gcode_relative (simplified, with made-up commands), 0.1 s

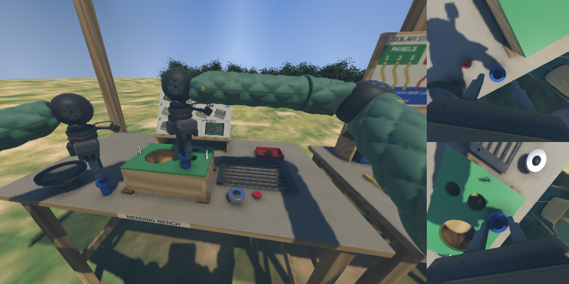R 558 132 164, 0 0 -100, -76 -65 0, 42. L 523 427 102, 0 0 -100, -76 -65 0, 58. Camera 151 11 397, 90 6 -42, 7 -100 0

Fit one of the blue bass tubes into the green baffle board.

T1 G91 G1 X0.1 Y0.0 Z-7.4 A0.0 B0.0 C0.0 S23.9
T2 G91 G1 X0.8 Y-0.3 Z-9.3 A0.5 B0.0 C0.0 S57.8
